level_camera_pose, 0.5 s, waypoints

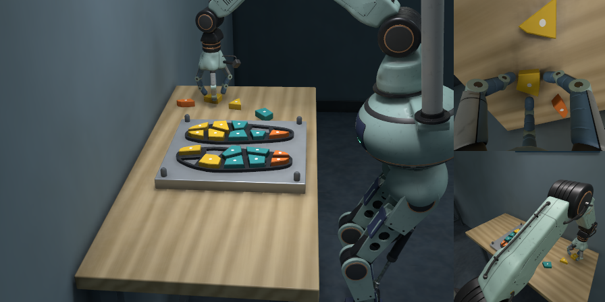R -72 753 1824, 0 100 0, -85 1 -52, 53, tips 0 -34 147, 31 17 147, -30 17 147. Base. Camera 784, -2 47 88, 100 4 0
R482688706500600500415501448053t500500500i500500500m500500500 B500500500

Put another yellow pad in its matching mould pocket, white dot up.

R482690706500600500415500448027t500516496i482490494m519489493
